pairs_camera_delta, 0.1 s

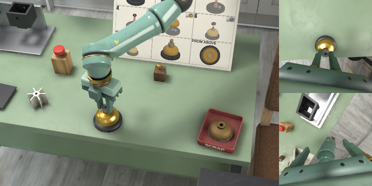R -331 -450 1561, 6 66 75, -52 -62 58, 110. L -104 41 1357, 5 66 75, 87 34 -36, 25. Base. Camera 1114, -6 -66 -75

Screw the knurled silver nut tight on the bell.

R: position x=+0 y=+0 z=+0 | L: position x=+0 y=+1 z=+2 rotation rx=+1.9 ry=+18.4 rz=+20.4 grip=-25 | base forward=+0 left=+0 turn_left=+0.0
